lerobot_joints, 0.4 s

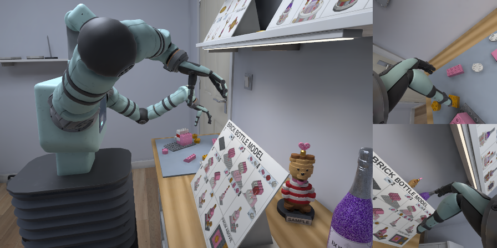R joints 121 87 -81 135 -148 123 -141, 413 -265 383, 16 -27 -95, 93 -27 24, 81, tips 13 -10 103, 18 89 104, 3 89 105. L joints 39 39 -9 99 63 -113 72, 567 316 132, -1 0 -100, -97 -25 1, 78, tips 13 6 105, 18 -85 105, 3 -85 105. Torso joints 274. Base. Camera 228 -883 504, 19 94 -29, 98 -20 -2
{"right_j1.pos": 121.1, "right_j2.pos": 86.6, "right_j3.pos": -81.0, "right_j4.pos": 135.1, "right_j5.pos": -148.0, "right_j6.pos": 123.2, "right_j7.pos": -140.5, "right_grip.pos": 100, "right_thumb_x.pos": 12.7, "right_thumb_y.pos": -10.3, "right_thumb_z.pos": 103.3, "right_index_x.pos": 17.8, "right_index_y.pos": 89.0, "right_index_z.pos": 104.3, "right_middle_x.pos": 3.4, "right_middle_y.pos": 89.5, "right_middle_z.pos": 105.3, "left_j1.pos": 38.9, "left_j2.pos": 39.1, "left_j3.pos": -8.8, "left_j4.pos": 99.1, "left_j5.pos": 62.8, "left_j6.pos": -113.0, "left_j7.pos": 72.0, "left_grip.pos": 96, "left_thumb_x.pos": 13.0, "left_thumb_y.pos": 5.6, "left_thumb_z.pos": 104.7, "left_index_x.pos": 17.5, "left_index_y.pos": -84.8, "left_index_z.pos": 105.1, "left_middle_x.pos": 3.4, "left_middle_y.pos": -84.7, "left_middle_z.pos": 105.5, "t1.pos": 274.0, "forward.pos": 0.0, "left.pos": 0.0, "turn_left.pos": 0.0}

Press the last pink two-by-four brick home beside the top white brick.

{"right_j1.pos": 121.1, "right_j2.pos": 86.6, "right_j3.pos": -81.0, "right_j4.pos": 135.1, "right_j5.pos": -148.0, "right_j6.pos": 123.2, "right_j7.pos": -140.5, "right_grip.pos": 100, "right_thumb_x.pos": 12.6, "right_thumb_y.pos": -10.2, "right_thumb_z.pos": 103.3, "right_index_x.pos": 17.8, "right_index_y.pos": 89.0, "right_index_z.pos": 104.3, "right_middle_x.pos": 3.4, "right_middle_y.pos": 89.4, "right_middle_z.pos": 105.3, "left_j1.pos": 44.3, "left_j2.pos": 33.7, "left_j3.pos": -11.2, "left_j4.pos": 92.5, "left_j5.pos": 55.4, "left_j6.pos": -121.0, "left_j7.pos": 88.1, "left_grip.pos": 96, "left_thumb_x.pos": 13.1, "left_thumb_y.pos": 5.7, "left_thumb_z.pos": 104.9, "left_index_x.pos": 17.3, "left_index_y.pos": -84.6, "left_index_z.pos": 105.5, "left_middle_x.pos": 3.4, "left_middle_y.pos": -84.9, "left_middle_z.pos": 105.5, "t1.pos": 274.0, "forward.pos": 0.0, "left.pos": 0.0, "turn_left.pos": 0.0}
